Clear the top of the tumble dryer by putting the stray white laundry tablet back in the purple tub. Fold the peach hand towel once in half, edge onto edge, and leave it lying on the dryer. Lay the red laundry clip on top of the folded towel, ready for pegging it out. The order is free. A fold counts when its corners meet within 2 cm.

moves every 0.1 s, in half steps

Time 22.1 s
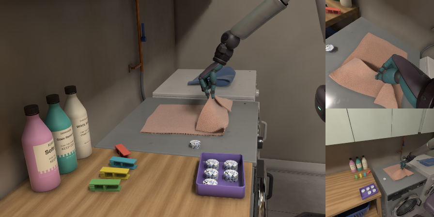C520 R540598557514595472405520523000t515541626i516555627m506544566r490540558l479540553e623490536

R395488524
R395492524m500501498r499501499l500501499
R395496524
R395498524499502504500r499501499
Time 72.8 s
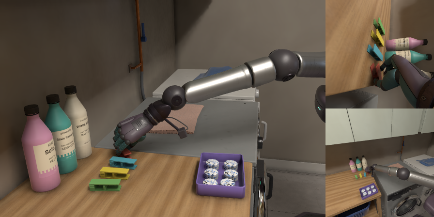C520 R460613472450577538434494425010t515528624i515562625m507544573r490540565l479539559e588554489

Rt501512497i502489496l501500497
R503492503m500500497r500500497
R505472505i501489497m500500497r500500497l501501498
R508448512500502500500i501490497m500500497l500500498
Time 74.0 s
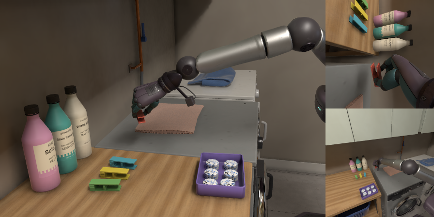C520 R474595504463578551415493449009t515530624i516562625m507545563r490542557l478541552e599531483

R552502622502532500500
R552508622502532500500r500501499e510494490
R552514620500532500500e504504491
R552522622500532500500e499508496
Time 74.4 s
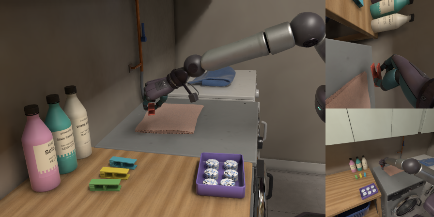C520 R483597525473578557406493466009t515530624i516562625m507545563r490542556l478542551e602527483

R552526622500532500500
R550530619500532498500
R550532619500532498500
R547534614502532500500
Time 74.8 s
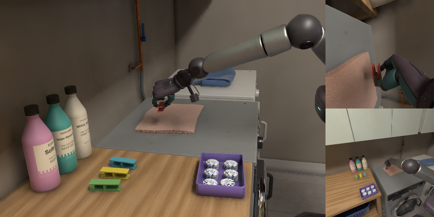C520 R492602546485578561401494485009t515530624i516562625m507545563r490542556l478542551e600529484

R542534599502528500500
R536536581500522500500
R528536561500514500500
R522536548
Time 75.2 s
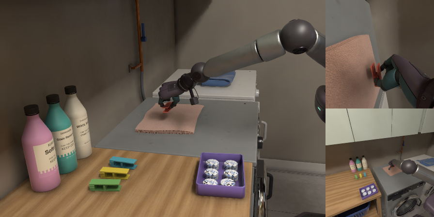C520 R498609560493578563400493497009t515530624i516562625m507545563r490542556l478542551e597533486

R519538537
R515540534
R514540530
R513536525
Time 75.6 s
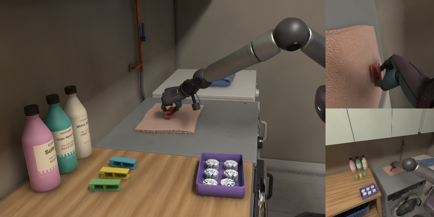C520 R500616565493577563400493497009t515530624i516562625m507545563r490542556l478542551e594531492

R509524516
hold
R503502503
hold
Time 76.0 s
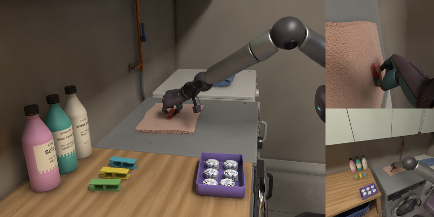C520 R501618567493577563400493497009t515530624i516562625m507545563r490542556l478542551e593531494

hold
Rt500507498i501492498
Rt500502499i500497499
R502498500t500499500i500501500
Rt500497500i500503500
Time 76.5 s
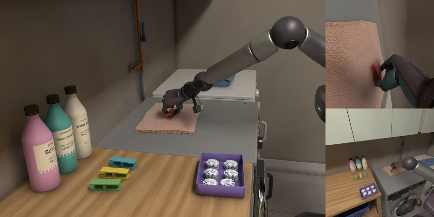C520 R501618567493577563400493497010t515528624i515562625m507545563r490542556l478542551e593531495

Rt500495500i500505500
Rt500487500i500514500m500499505r500500503l501498502
Rt500490500i500511500m500499506r500499504l501497503
Rt500494500m499500506r500500505l500498505
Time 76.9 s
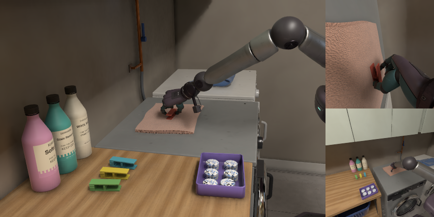C520 R501618567493577563400493497026t515518624i515574625m507544567r490542559l479540553e593531494

Rm499500506r500500504
Rm500500505r500500503l500500503
R504494501m500499504
R504476501r500500502l501500502
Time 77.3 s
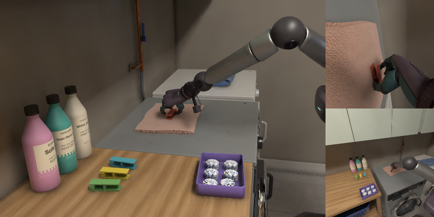C520 R501618567493577563400493497028t515517624i515576625m506544573r490542563l478539557e593531494

R508454500m500500501
R525430497l500500502
R547418492r500499501
R570418487l500500501
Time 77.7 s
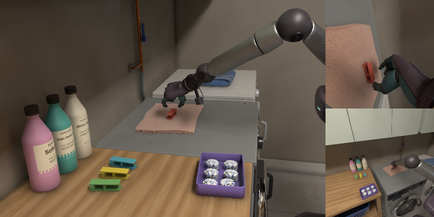C520 R504608566493577563400493497028t515517624i515576625m506544574r490542565l478539559e598523493

R588426480r500499501
R597432478r500499501
R601434479
R596438480
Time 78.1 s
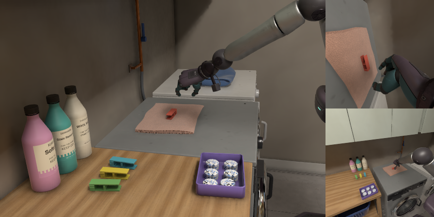C520 R520596562493577563400493497028t515517624i515576625m506544574r490540566l479539560e613508490

R590442483
R572454487
R555464489
R534480495
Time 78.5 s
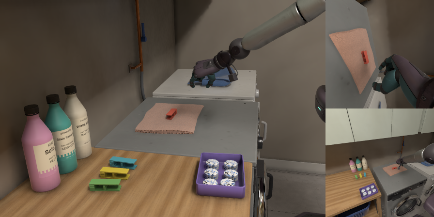C520 R533587559493578563400493497028t515517624i515576625m506544574r490540566l479539560e626501487

hold
hold
R502498502
hold
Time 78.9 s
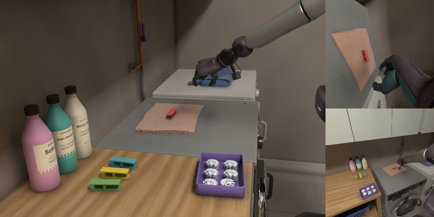C520 R535586559493577563400493497028t515517624i515576625m506544574r490540566l479539560e628500486

hold
hold
hold
hold
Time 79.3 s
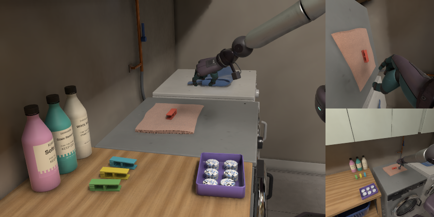C520 R535586559493577563400493497028t515517624i515576625m506544574r490540566l479539560e628500486

hold
hold
hold
hold
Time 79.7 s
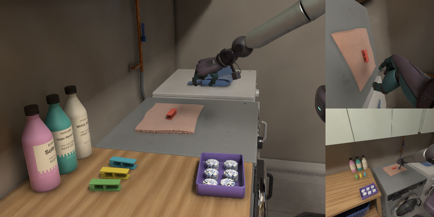C520 R535586559493577563400493497028t515517624i515576625m506544574r490540566l479539560e628500486

done
